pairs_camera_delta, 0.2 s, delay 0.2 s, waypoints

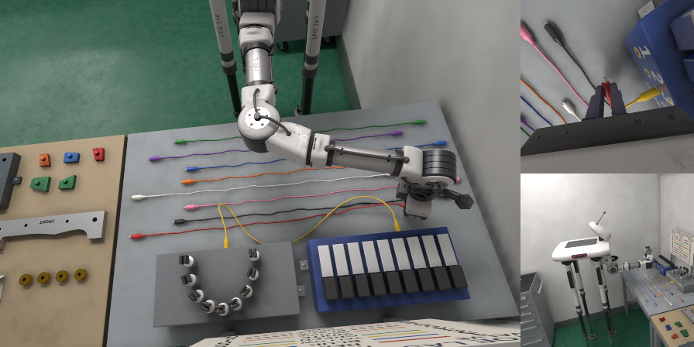R 385 84 782, 20 42 89, -26 89 -36, 13. Base. Camera 824, -6 -39 -92

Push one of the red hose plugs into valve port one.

position x=+4 y=-12 z=-19 rotation rx=+1.6 ry=+10.1 rz=+23.7 grip=-13 | base forward=+0 left=+0 turn_left=+0.0
